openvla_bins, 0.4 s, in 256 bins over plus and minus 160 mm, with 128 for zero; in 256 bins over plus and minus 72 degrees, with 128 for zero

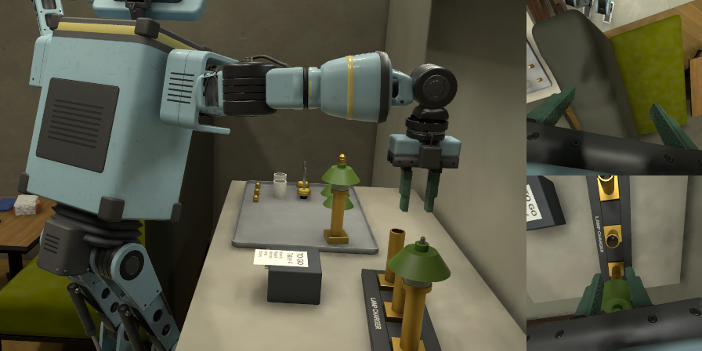R 272 51 943, -4 96 28, 100 3 3, 33. L -381 -352 1766, -4 96 28, -84 -18 51, 110. Base. Camera 1382, 4 -96 -28

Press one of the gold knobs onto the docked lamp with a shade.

140 106 197 129 116 125 76 128 128 128 128 128 128 255 128 128 128
